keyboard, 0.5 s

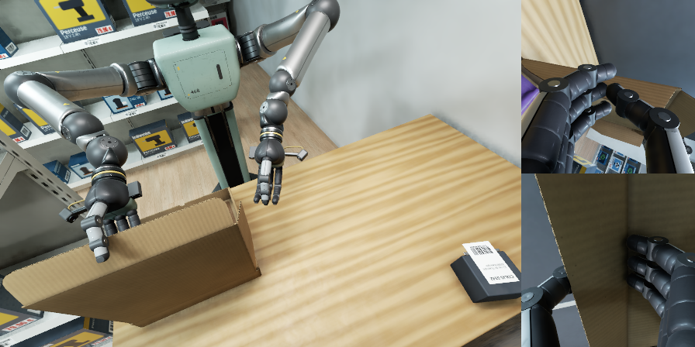R -296 358 156, 34 20 -92, -7 98 19, 41, tips 0 -31 144, 23 27 146, 0 28 146, -23 27 146. L -43 464 332, -15 42 -90, -7 -91 -41, 0, tips 0 6 144, 23 -2 145, 0 -7 147, -23 -2 145. Base. Camera 805, -9 74 66, 99 12 0

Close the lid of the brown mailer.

R> a3 f4 w6 k11 l5 z2 thumb 0 -4 1 index 0 2 1 middle 0 2 1 ring 0 1 0
